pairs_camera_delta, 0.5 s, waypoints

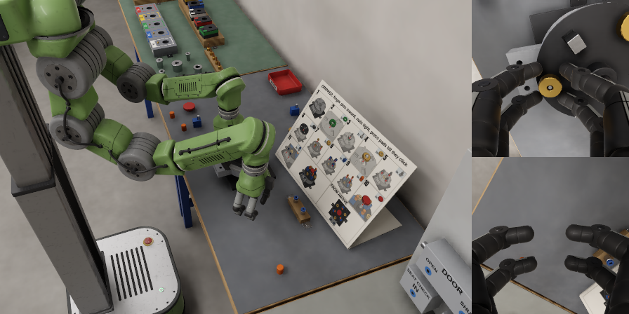R 45 134 1135, 0 72 70, 48 -61 63, 29, tips 18 -23 130, 18 23 131, -18 23 131, -18 -23 130. L -19 -18 1325, 1 72 70, 99 -11 10, 17, tips 19 17 146, 18 -17 147, -18 -17 146, -18 17 146. Base. Camera 1012, -1 -72 -70

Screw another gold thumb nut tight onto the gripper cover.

R: position x=+0 y=+0 z=+0 grip=-1 thumb thumb_x=+0 thumb_y=+0 thumb_z=+0 index index_x=+0 index_y=+0 index_z=+0 middle middle_x=+0 middle_y=+0 middle_z=-1 ring ring_x=+0 ring_y=+0 ring_z=+0 | L: position x=-1 y=+0 z=+1 rotation rx=-0.3 ry=-43.0 rz=-41.9 grip=+1 thumb thumb_x=+0 thumb_y=+0 thumb_z=+0 index index_x=+0 index_y=+1 index_z=+0 middle middle_x=+0 middle_y=+0 middle_z=+0 ring ring_x=+0 ring_y=+0 ring_z=+0 | base forward=+0 left=+0 turn_left=+0.0
